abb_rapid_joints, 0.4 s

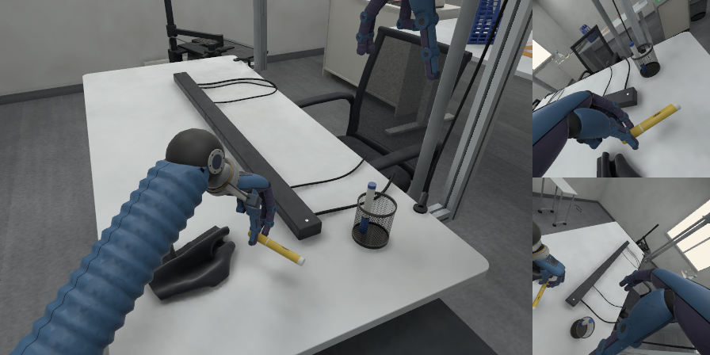R joints 108 44 -61 103 -109 102 -129, 744 -225 423, 0 0 -100, 100 0 0, 116, tips 15 -27 139, 24 111 142, 6 111 142, -8 31 71. L joints 78 22 -56 87 75 -76 -1, 821 -31 90, -12 -6 -99, -52 85 1, 13, tips 15 -24 144, 24 -52 143, 6 -53 142, -9 -36 58. Torso joints 221. Camera 339 182 589, 74 -36 -57, -44 -90 0
T_ROB_R: MoveAbsJ [107.7,43.9,-60.7,102.6,-108.5,102.1,-128.6], vmax, fine, tool0;
T_ROB_R: g_MoveTo 116.2;
T_ROB_R: Set_thumb [15.0,-27.2,138.7];
T_ROB_R: Set_index [24.0,110.6,142.3];
T_ROB_R: Set_middle [6.1,111.0,142.1];
T_ROB_R: Set_ring [-8.5,31.3,70.9];
T_ROB_L: MoveAbsJ [77.5,22.5,-56.2,87.2,75.5,-76.0,-1.3], vmax, fine, tool0;
T_ROB_L: g_MoveTo 13.5;
T_ROB_L: Set_thumb [15.0,-23.8,144.5];
T_ROB_L: Set_index [24.0,-51.7,142.6];
T_ROB_L: Set_middle [6.0,-52.8,141.9];
T_ROB_L: Set_ring [-8.7,-35.5,58.1];
Set_torso [220.5];

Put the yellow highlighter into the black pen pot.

T_ROB_R: Set_thumb [15.0,-27.0,138.7];
T_ROB_R: Set_index [24.0,110.7,142.2];
T_ROB_R: Set_ring [-8.5,31.3,70.7];
T_ROB_L: MoveAbsJ [83.1,19.6,-58.5,91.7,68.7,-74.5,-2.7], vmax, fine, tool0;
T_ROB_L: g_MoveTo 0.4;
T_ROB_L: Set_thumb [16.4,-35.9,144.4];
T_ROB_L: Set_index [22.2,-44.1,139.6];
T_ROB_L: Set_middle [5.6,-47.4,139.1];
T_ROB_L: Set_ring [-8.7,-35.6,58.0];
